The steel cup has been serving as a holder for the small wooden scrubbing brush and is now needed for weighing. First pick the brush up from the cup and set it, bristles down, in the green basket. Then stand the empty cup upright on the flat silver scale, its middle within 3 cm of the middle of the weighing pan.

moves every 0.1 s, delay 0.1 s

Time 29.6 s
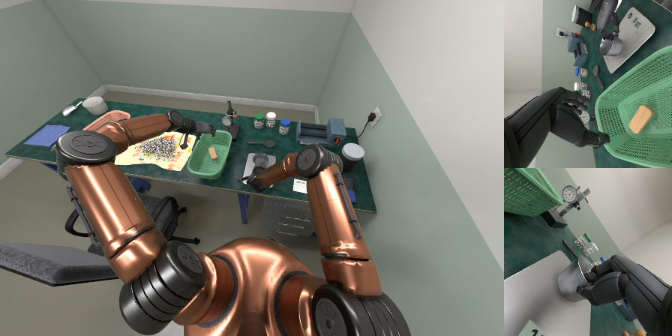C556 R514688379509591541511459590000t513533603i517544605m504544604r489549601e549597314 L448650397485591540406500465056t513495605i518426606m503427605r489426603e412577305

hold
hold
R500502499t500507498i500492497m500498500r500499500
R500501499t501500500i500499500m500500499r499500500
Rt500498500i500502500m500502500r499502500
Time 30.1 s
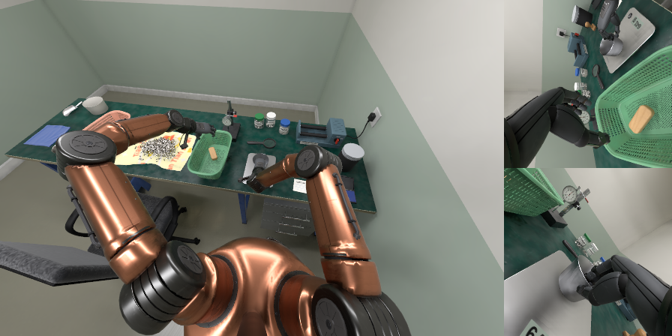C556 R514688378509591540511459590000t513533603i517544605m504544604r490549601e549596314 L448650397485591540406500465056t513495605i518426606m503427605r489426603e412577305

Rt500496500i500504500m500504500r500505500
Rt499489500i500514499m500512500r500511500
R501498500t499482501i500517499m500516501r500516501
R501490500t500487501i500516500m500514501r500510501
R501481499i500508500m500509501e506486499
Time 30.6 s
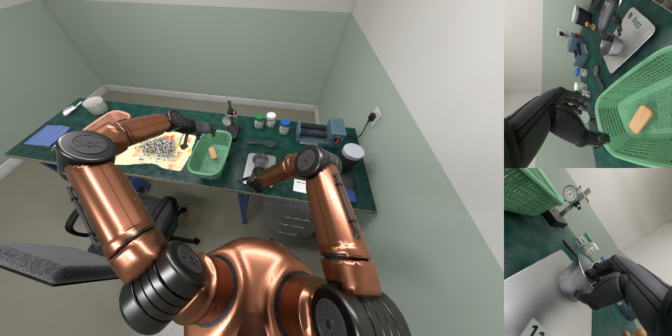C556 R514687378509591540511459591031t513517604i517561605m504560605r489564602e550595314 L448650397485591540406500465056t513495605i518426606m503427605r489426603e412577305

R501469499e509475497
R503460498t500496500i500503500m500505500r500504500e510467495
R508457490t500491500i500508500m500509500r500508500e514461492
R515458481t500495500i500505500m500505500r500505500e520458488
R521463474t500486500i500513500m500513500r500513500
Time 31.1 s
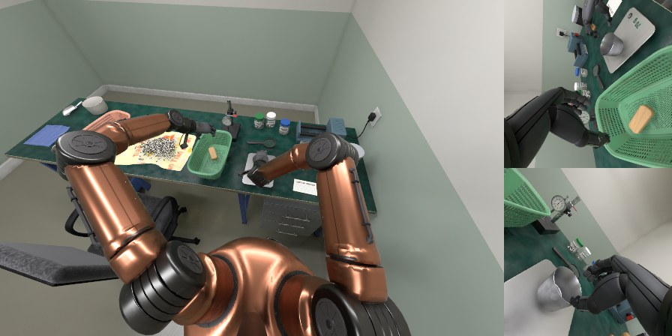C556 R517669375509591540511459591045t513511604i517568605m504568605r489569602e557577310 L448650397485591540406500465056t513495605i518426606m503427605r489426603e412577305

R523470471t500495500i500504500m500504500r500504500
R519477476t500490500i500509500m500510500r500509500
R513484484
R507491492
hold
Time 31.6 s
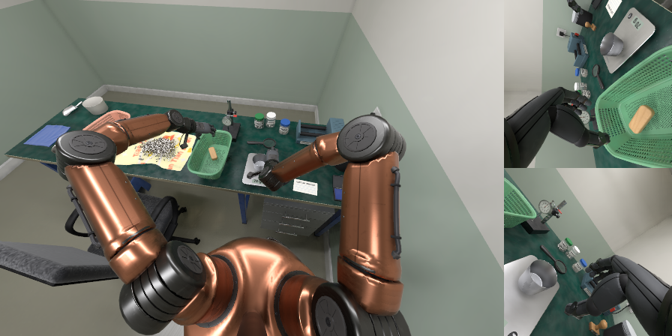C556 R526656364509591540511459591068t513499604i517579605m504580605r489580603e565564304 L448650397485591540406500465056t513495605i518426606m503427605r489426603e412577305

hold
hold
hold
hold
hold
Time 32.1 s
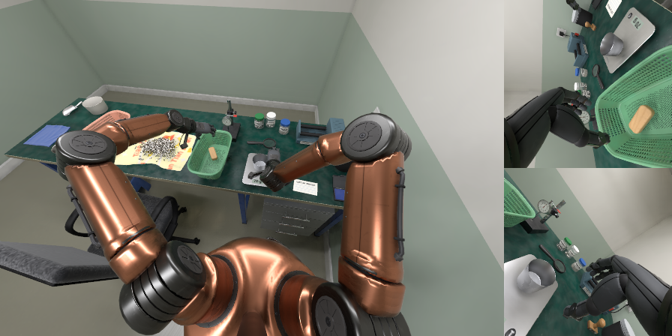C556 R526656363509591540511459591070t513498604i517580605m504581605r489580603e565564304 L448650397485591540406500465056t513495605i518426606m503427605r489426603e412577305

hold
hold
hold
hold
hold
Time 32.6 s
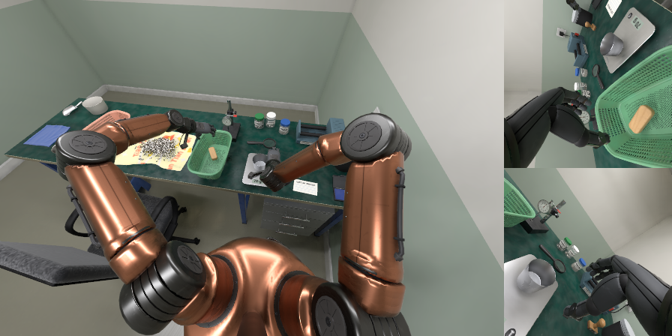C556 R526656363509591540511459591070t513498604i517580605m504581605r489580603e565564304 L448650397485591540406500465056t513495605i518426606m503427605r489426603e412577305

done
